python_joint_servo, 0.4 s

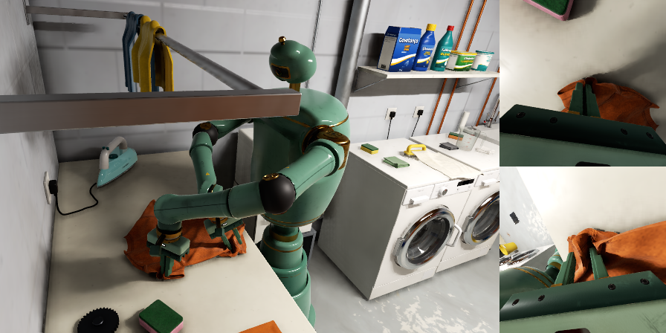R joints 84 -20 -107 59 -94 90 -36, 312 172 925, -42 6 -91, 90 -10 -42, 28. L joints 94 35 -113 81 -112 76 67, 545 227 928, 8 0 -100, 65 -76 5, 3. Torso joints 380. Base. Camera 686 967 1638, -41 -80 -44, -91 41 9
right.servo_j([1.462, -0.351, -1.864, 1.034, -1.635, 1.570, -0.622])
right.gripper.move(0.028)
left.servo_j([1.646, 0.608, -1.964, 1.422, -1.957, 1.325, 1.175])
left.gripper.move(0.003)
torso.move(0.380)
base.move(0.000, 0.000, 0.000)

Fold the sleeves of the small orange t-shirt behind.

right.servo_j([1.551, -0.342, -1.855, 1.107, -1.671, 1.560, -0.517])
right.gripper.move(0.035)
left.servo_j([1.647, 0.609, -1.964, 1.423, -1.958, 1.324, 1.175])
